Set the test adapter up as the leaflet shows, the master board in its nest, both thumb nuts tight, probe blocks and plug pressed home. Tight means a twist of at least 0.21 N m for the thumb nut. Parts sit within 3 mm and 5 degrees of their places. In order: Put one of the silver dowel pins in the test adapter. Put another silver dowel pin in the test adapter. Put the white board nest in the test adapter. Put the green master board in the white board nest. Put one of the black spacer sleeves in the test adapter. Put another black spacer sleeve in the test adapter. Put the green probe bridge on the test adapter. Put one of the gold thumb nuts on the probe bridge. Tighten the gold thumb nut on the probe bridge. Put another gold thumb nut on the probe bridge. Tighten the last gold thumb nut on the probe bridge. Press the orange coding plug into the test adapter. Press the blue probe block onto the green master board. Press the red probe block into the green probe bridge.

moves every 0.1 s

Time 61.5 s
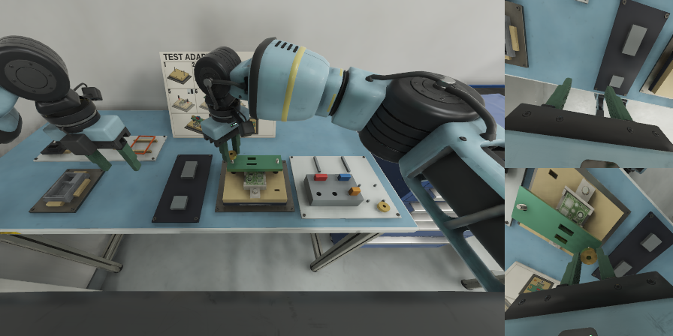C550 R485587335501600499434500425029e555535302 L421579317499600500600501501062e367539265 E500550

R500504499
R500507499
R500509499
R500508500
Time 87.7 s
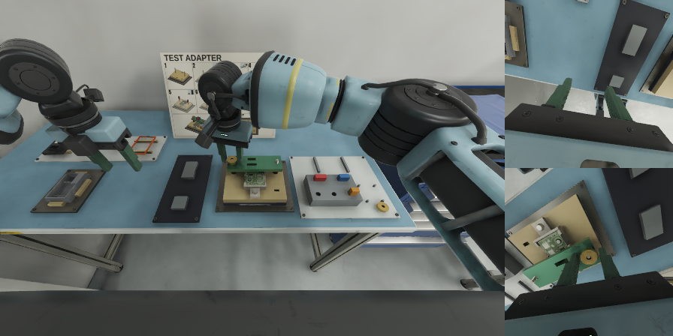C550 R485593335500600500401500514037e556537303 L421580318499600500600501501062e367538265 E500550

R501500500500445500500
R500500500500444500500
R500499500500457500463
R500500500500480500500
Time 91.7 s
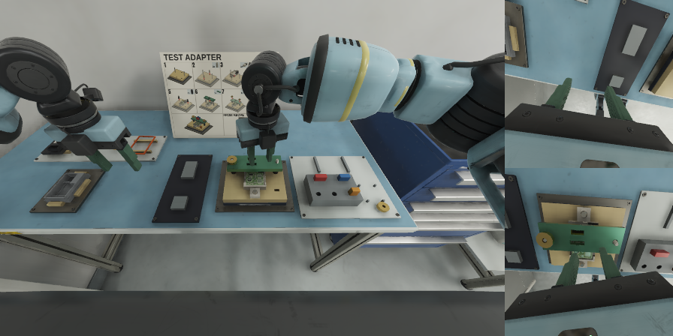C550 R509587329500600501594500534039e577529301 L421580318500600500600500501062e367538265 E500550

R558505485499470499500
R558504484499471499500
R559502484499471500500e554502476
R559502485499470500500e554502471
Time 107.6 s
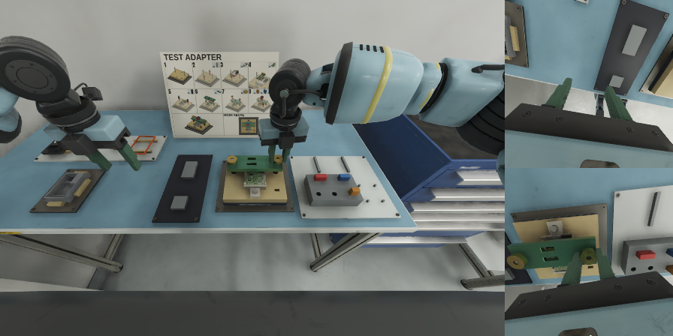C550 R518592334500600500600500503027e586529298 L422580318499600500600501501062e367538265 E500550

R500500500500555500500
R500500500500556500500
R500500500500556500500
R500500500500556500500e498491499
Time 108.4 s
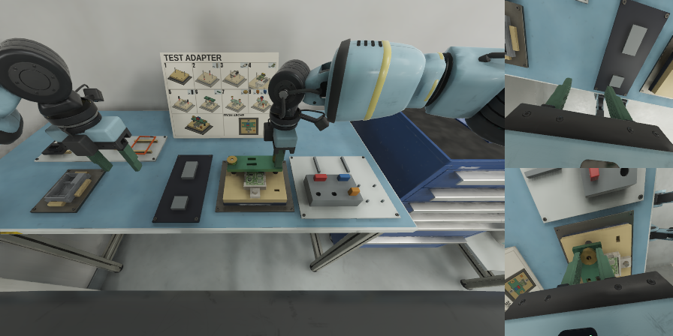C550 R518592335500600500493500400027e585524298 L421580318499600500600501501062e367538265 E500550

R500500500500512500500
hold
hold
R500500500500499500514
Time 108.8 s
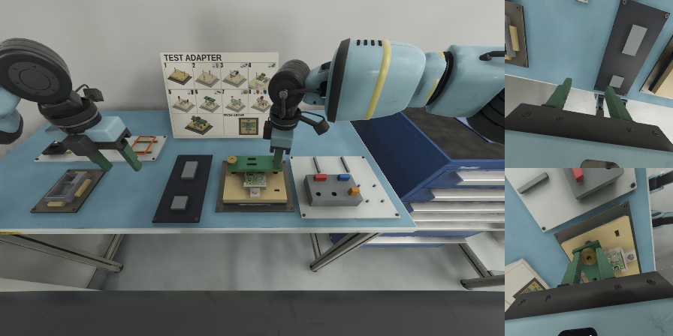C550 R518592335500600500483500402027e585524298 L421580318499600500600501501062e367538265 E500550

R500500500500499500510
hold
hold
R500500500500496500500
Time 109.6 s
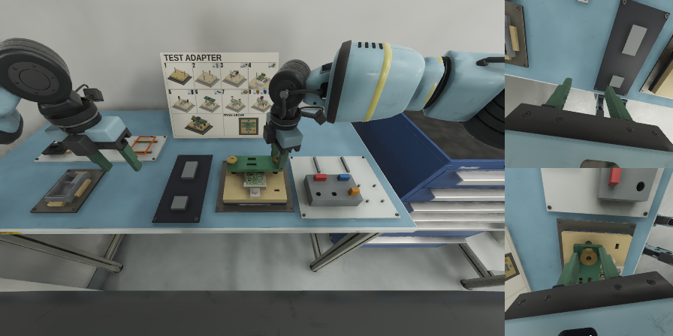C550 R518592335500600500539500408037e586526298 L421580318499600500600501501062e367538265 E500550

R500500500500445500500e500503501
R500500500500445500500e501505500
R500499501500445500500e500505501
R500500501500445500500e500505501
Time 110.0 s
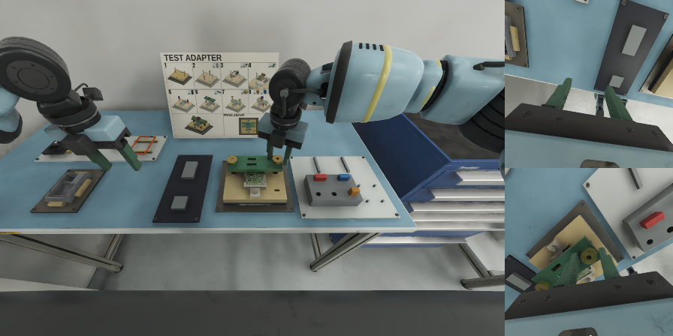C550 R518592335500600500594500467037e586528298 L421580318499600500600501501062e367538265 E500550

R500502500500444500500e501507501
R500499500500444500500e502505500
R500500500500444500500e501503500
R500501500500445500500
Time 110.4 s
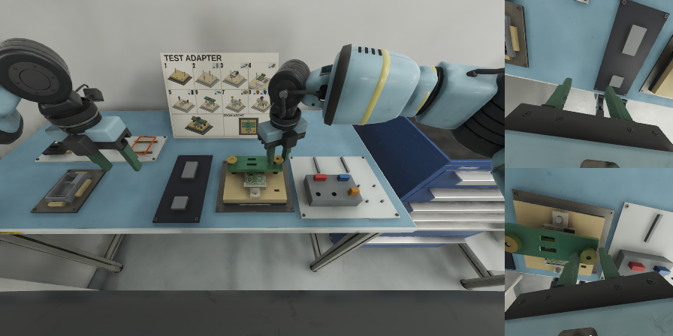C550 R519592335500600500587500549037e586530299 L421580318499600500600501501062e367538265 E500550

R500501500500445500500
R500499499500445500500
R500500499500444500500
R500500500500445500500
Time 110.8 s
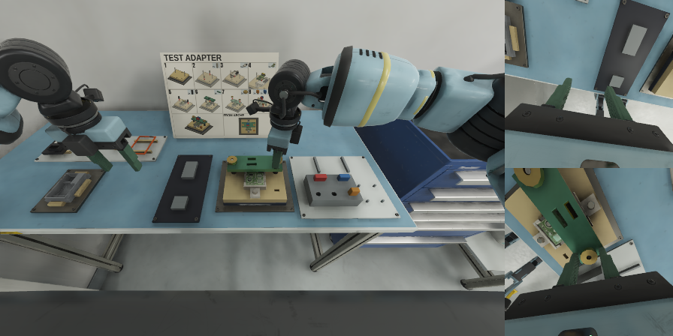C550 R519592335500600500521500598037e587533299 L421580318499600500600501501062e367538265 E500550

R500500500499444500500
R500500500499444500500e501502500
R500501500500445500500e501501500
R500500500500445500500e501502500
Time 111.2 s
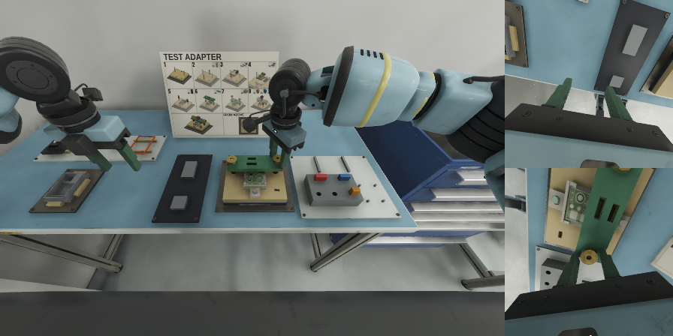C550 R519592334500600500441500581037e587533299 L421580317499600500600501501062e367538265 E500550

R500499500500445501500e501502500
R500500500500445500500
R500500500500445500500
R499501500500444500500
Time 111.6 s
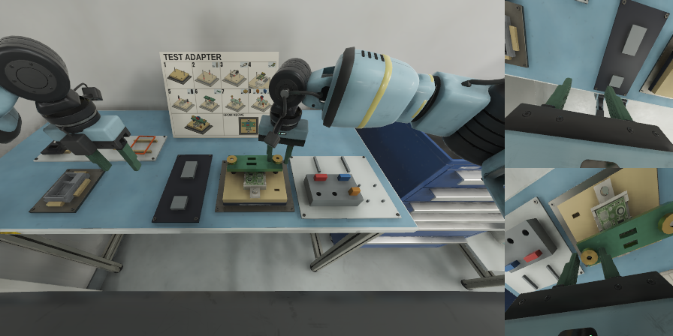C550 R518591335500600500400500509037e587535299 L421580317499600500600501501062e367538265 E500550

R500500500500444500500
R500500500500449500463
R500500500500468500500
hold
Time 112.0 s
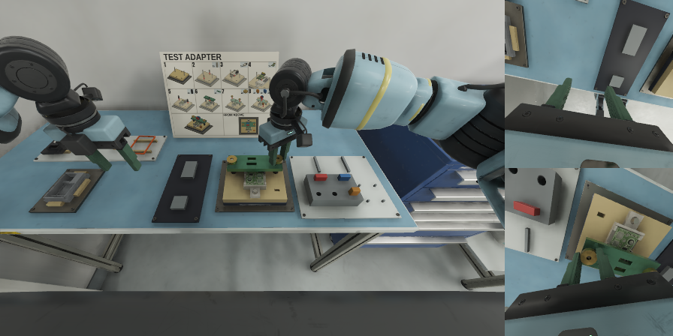C550 R518591334500600500418500443027e587537299 L421580317499600500600501501062e367538265 E500550

hold
R500500500500504500500
R500501500500523500500e499495500
R500501500500544500500
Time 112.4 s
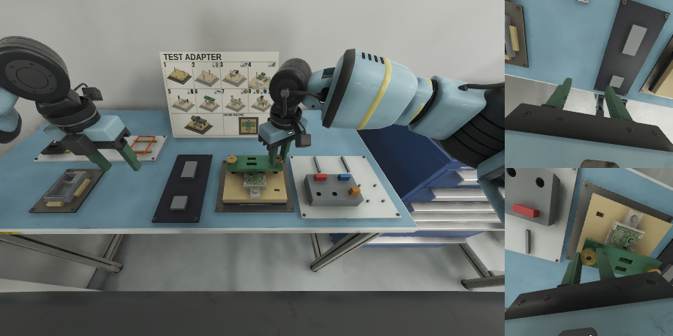C550 R518591335500600500411500455027e587536299 L421580317499600500600501501062e367538265 E500550

R500501500500554500500
R500501500500556500500
R500501500500555500500
R501500500500555500500e499495500
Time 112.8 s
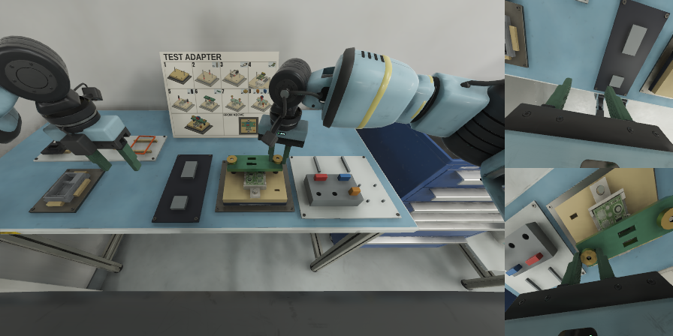C550 R518591335500600500407500536027e587535299 L421579317499600500600501501062e367538265 E500550

R501500500500555500500e500494499
R501500500500555500500e499496500
R501500500500556500500e499496500
R500500500500556500500e499497500
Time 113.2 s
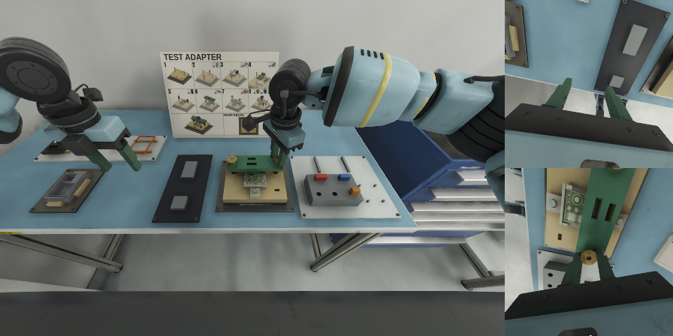C550 R519591335500600500465500594027e587533299 L421580317499600500600501501062e367538265 E500550

R500500500500556500500e498496500
R500500500500556500500e499496500
R500500500500555500500e499496500
R501500500500555500500e501496499
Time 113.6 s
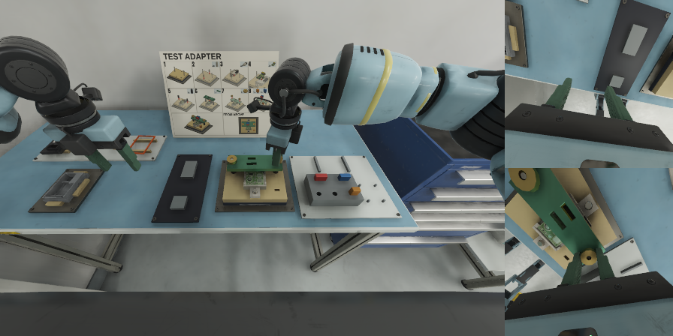C550 R519591334500600500546500589027e586531299 L421579317499600500600501501062e367538265 E500550

R501500500500556500500e500495499
R501500500500555500500e500496499
R500500500500555500500e500496499
R500500500500556500500e500495499
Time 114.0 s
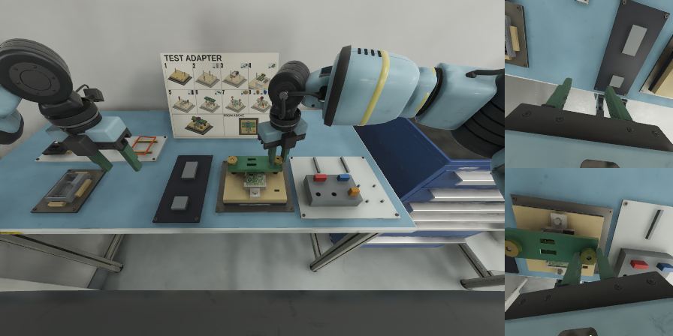C550 R519593335500600500597500524027e586530299 L421580318499600500600501501062e367538265 E500550

R500500500500556500500e500495499
R500500500500555500500e500495499
R501500500500555500500e500494499
R501500500500555500500
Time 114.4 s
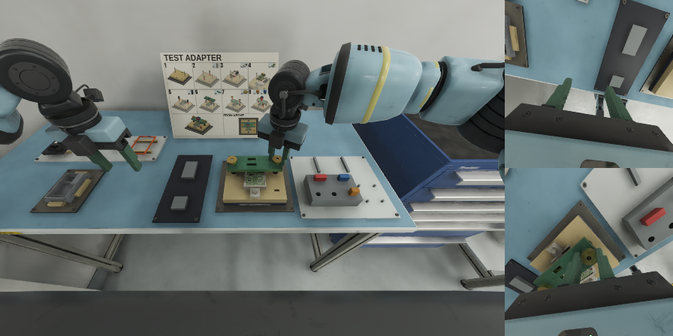C550 R518592334500600500583500444027e586527298 L421580318499600500600501501062e367538265 E500550

R500500500500556500500
R500500500500556500500
R500500500500556500500
R500500500500552500500
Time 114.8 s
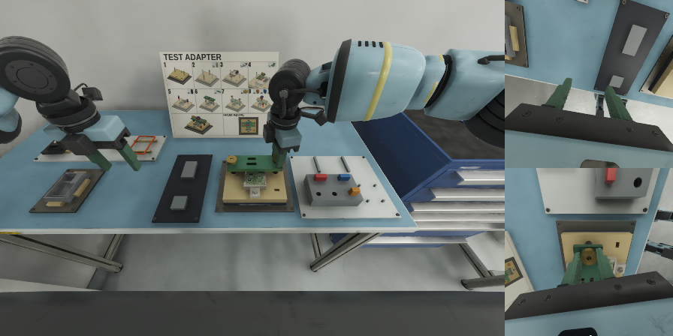C550 R518592334500600500512500401027e585525298 L421580317499600500600501501062e367538265 E500550

R500500500500532500500
R500500500500511500500
hold
hold
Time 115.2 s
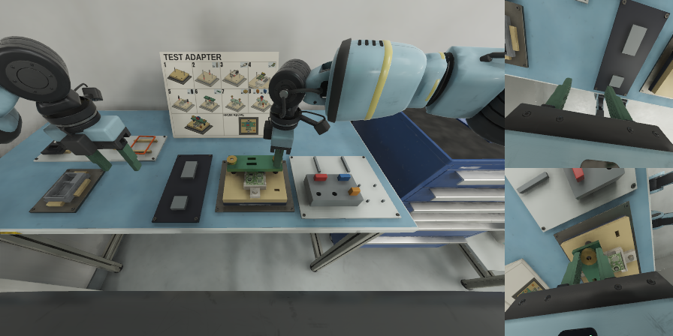C550 R518592334500600500483500401027e585524298 L421580317499600500600501501062e367538265 E500550

R500500500500500500515
R500500500500500500510
hold
hold
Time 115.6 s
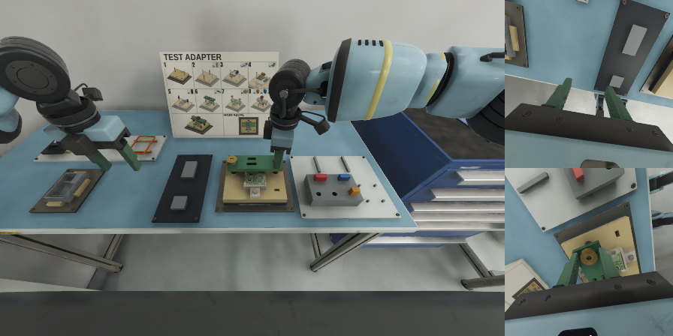C550 R518592334500600500483500401037e585524298 L421580317499600500600501501062e367538265 E500550

R500500500500496500500e498497500
R500500500500476500500
R500500500500455500500
R500501500500446500500
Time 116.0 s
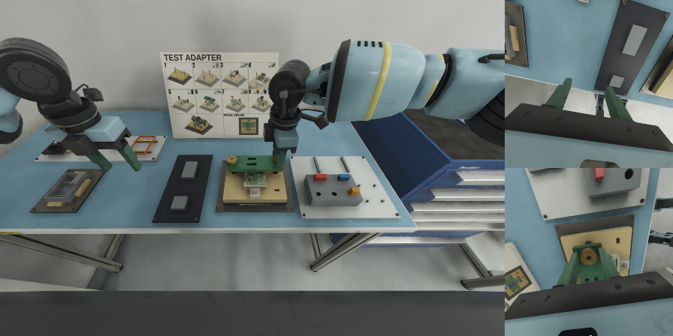C550 R518592334500600500519500402037e585525298 L421580318499600500600501501062e367538265 E500550

R500500501500445500500
R500500500500445500500
R500500500500445500500e501502500
R500500500500444500500
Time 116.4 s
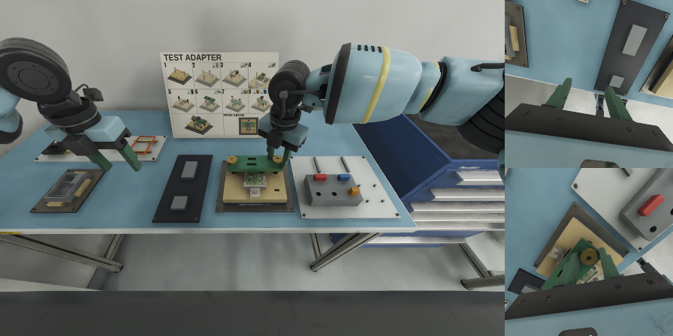C550 R518592334500600499585500448037e586528298 L421580318499600500600501501062e367538265 E500550

R500499500500444500500
R500500500500445500500
R500500500500444501500
R501500500500444501500
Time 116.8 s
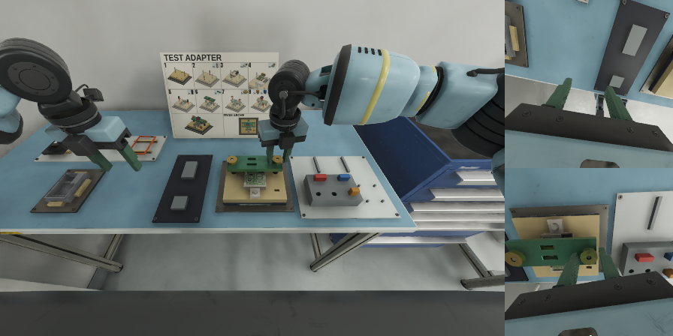C550 R519592335500600500595500530037e586531299 L421580318499600500600501501062e367538265 E500550

R501500500500444500500
R500500500500444500500e500501500
R499499500500444500500
R499499500500445500500
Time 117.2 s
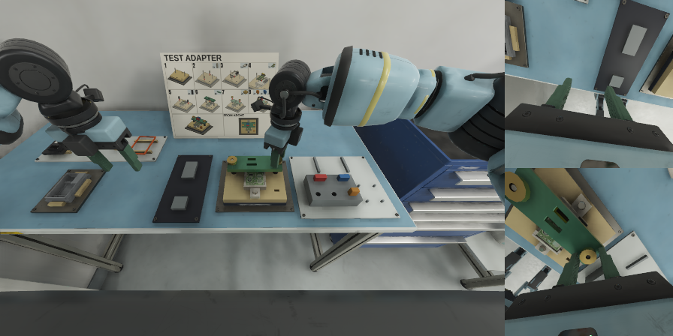C550 R519592335500600500540500592037e587532299 L421580318499600500600501501062e367538265 E500550

R500501500500445500500
R500500500500444500500
R500500500500445500500
R500501500500445500500
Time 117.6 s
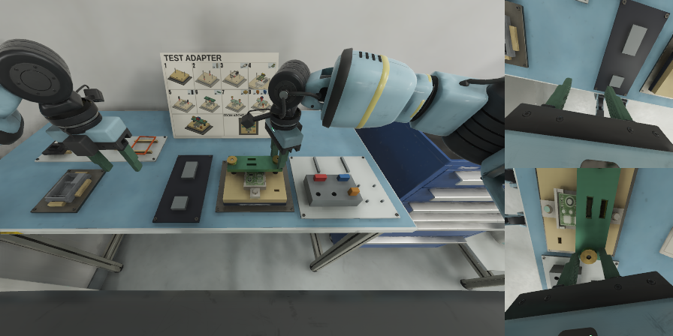C550 R519592335500600500459500591037e587535299 L421580318499600500600501501062e367538265 E500550

R500501500500445500500e501501500
R500500500500445500500
R500499500500444500500
R500499500500444500500
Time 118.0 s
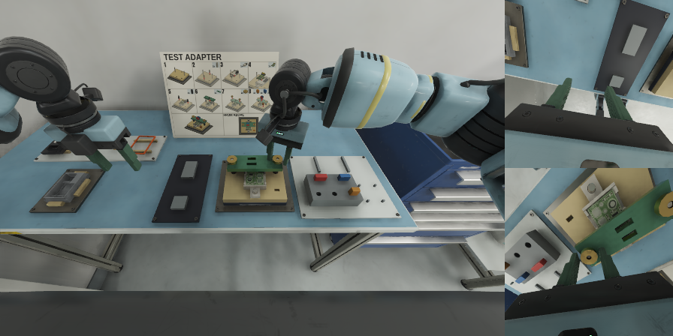C550 R518592335500600500404500530037e587535299 L422580318500600500600500501062e367538265 E500550

R500501500499444500500
R500501500499444500500e499501500
R500500500500449500463
R499500500500468500500
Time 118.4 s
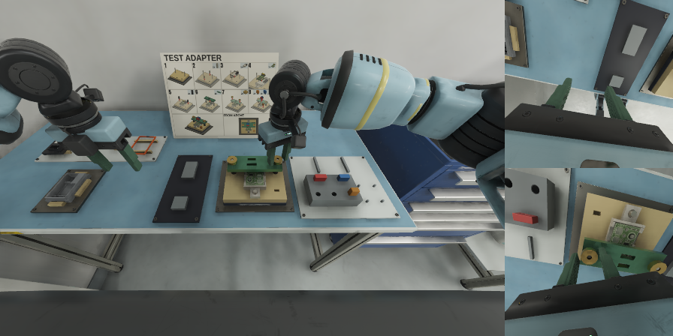C550 R518592335500600500413500450037e587537299 L421580318499600500600501501062e367538265 E500550

R500501500500489500500
hold
R500500500500504500500
R500500500500524500500
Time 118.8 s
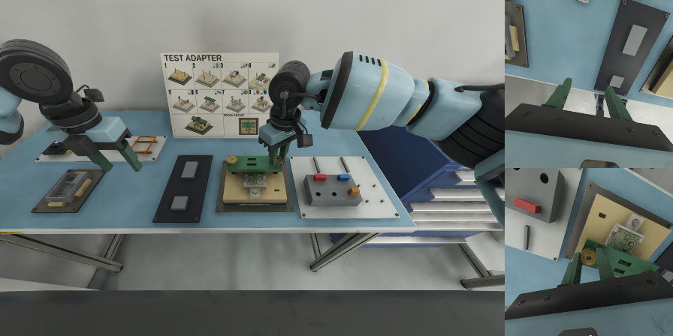C550 R518593335500600500418500443027e587537299 L421580318499600500600501501062e367538265 E500550

R500500500500545500500
R500500500500554500500
R500500500500555500500e500494500
R500500500500555500500
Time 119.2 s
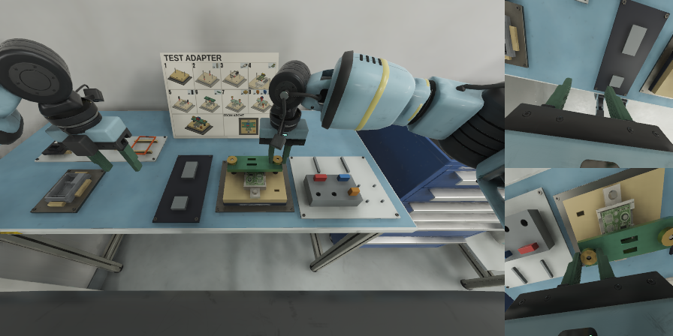C550 R518592335500600500401500515027e587535299 L421580318499600500600501501062e367538265 E500550

R500500500500555499500
R500500500500556499500
R500500500500556500500
R500500500500555500500
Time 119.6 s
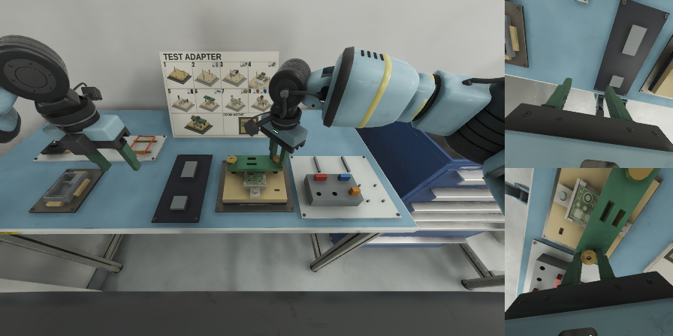C550 R518592334500600500446500584027e587534299 L421579317499600500600501501062e367538265 E500550

R500500500500555500500e500494499
R500500500500555500500
R500500500500555500500
R500500500500555500500
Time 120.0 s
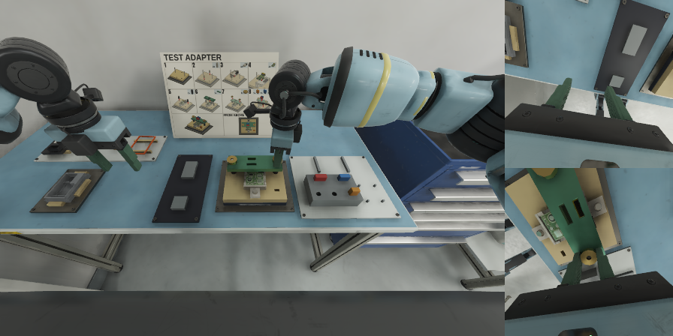C550 R519592335500600500526500596027e587533299 L421580318499600500600501501062e367538265 E500550

R500500500500556500500
R501500500500556500500e500493499
R501500500500556500500
R501500500500556500500
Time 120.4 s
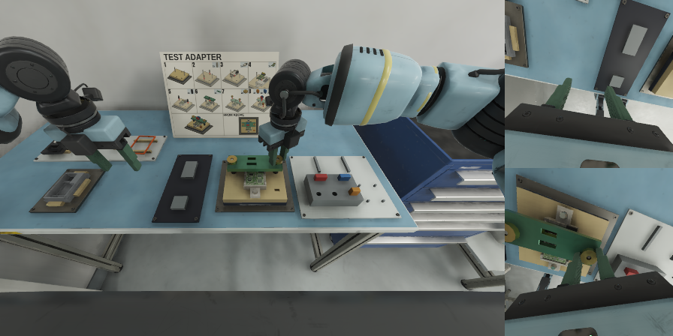C550 R519592334500600500590500544027e587530298 L421580317499600500600501501062e367538265 E500550

R501500500500555500500
R500500500500555500500
R500500500500556500500e499493499
R500500500500556500500e498491499
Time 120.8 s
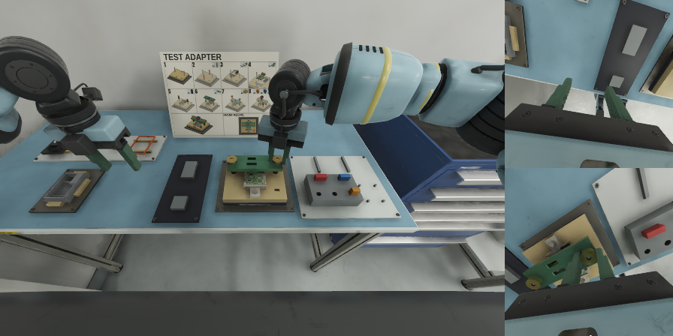C550 R518592334500600500592500462027e586528298 L421579317499600500600501501062e367538265 E500550

R500500499500555500500
R500500500500555500500
R500500500500556500500
R500500500500556500500
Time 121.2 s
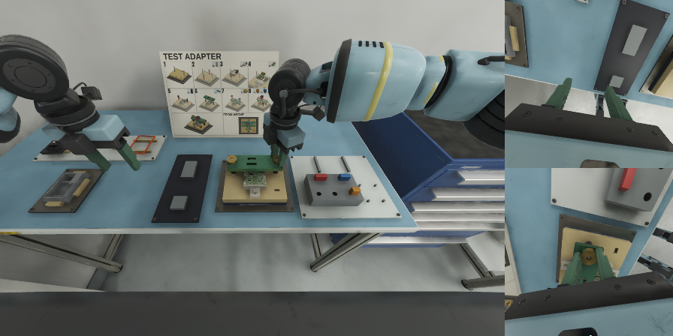C550 R518592334500600500533500406027e585525298 L421579317499600500600501501062e367538265 E500550

R500500499500552500500
R500500499500532500500
R500500499500511500500
hold
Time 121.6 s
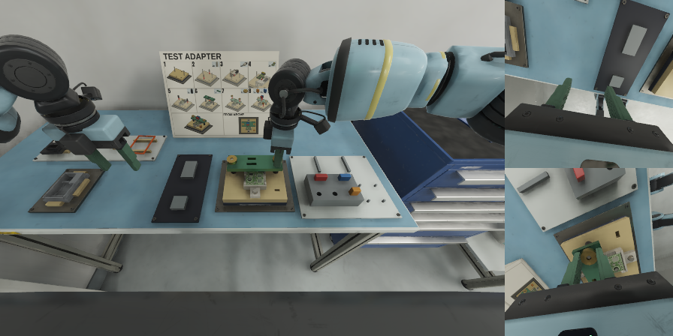C550 R518592334500600500484500401027e585524297 L421579317499600500600501501062e367538265 E500550

hold
R500500500500500500514
R500500500500500500510
hold
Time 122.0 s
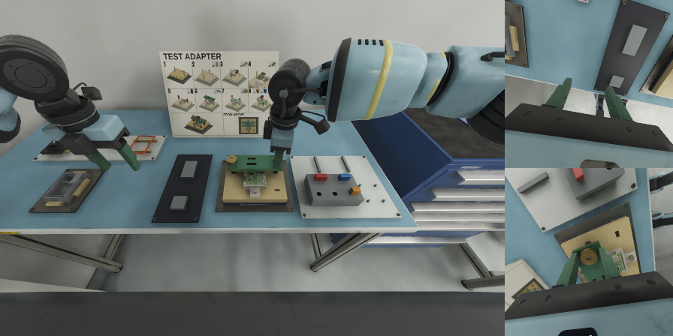C550 R518592334500600500483500401039e585524298 L421579317499600500600501501062e367538265 E500550

hold
R500500500500496500500
R500500500500476500500e501500500
R501500500500455500500e501502500
